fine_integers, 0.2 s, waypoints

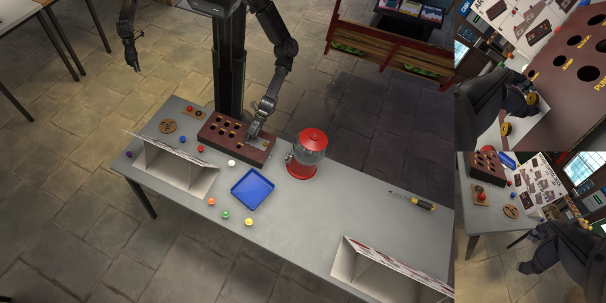R 396 -299 1012, 0 0 -100, 76 65 0, 50, tips 13 8 104, 20 71 106, 5 71 105, -8 34 56, -18 33 50. L 438 418 876, 1 0 -100, -99 17 -1, 26, tips 12 -20 105, 21 -61 106, 6 -57 105, -8 -34 56, -18 -33 50. Base. Camera 1252 721 2090, -47 -25 -84, -48 88 0
39559,-29948,101232,-13200,-28476,-26,4961,1257,832,10407,1987,7054,10562,523,7052,10508,-801,3402,5564,-1796,3288,5005,43835,41841,87561,-20189,23976,-53,2642,1158,-2017,10481,2129,-6089,10579,552,-5749,10539,-790,-3395,5571,-1790,-3268,5019,0,0,0

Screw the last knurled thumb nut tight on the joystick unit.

39629,-29777,101286,-13202,-28474,-4,5033,1255,738,10492,1984,7073,10563,516,7032,10485,-801,3402,5572,-1783,3289,5013,44011,41936,87361,-19511,24486,-188,1934,1291,-2547,10478,2007,-6074,10560,552,-5258,10533,-791,-3398,5537,-1798,-3297,4983,-3,8,7
